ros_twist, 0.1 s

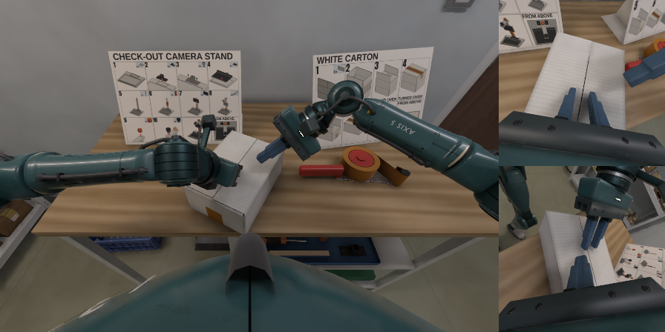R 453 -31 1008, -12 75 -65, 38 64 67, 0. L 449 48 970, 60 -30 -74, -45 -89 0, 24. Base. Head 0 48. Camera 107 0 1359, 67 0 -74, 0 -100 0

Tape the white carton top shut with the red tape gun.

right_twist: {linear: {x: 0.033, y: -0.092, z: 0.008}, angular: {x: -0.28, y: 0.12, z: -0.41}}
right_gripper: {position: 0.040}
left_twist: {linear: {x: 0.000, y: 0.000, z: 0.000}, angular: {x: 0.00, y: 0.00, z: 0.00}}
left_gripper: {position: 0.024}
cmd_vel: {linear: {x: 0.000, y: 0.000}, angular: {z: 0.00}}
head: {pan: 0.00, tilt: 0.00}
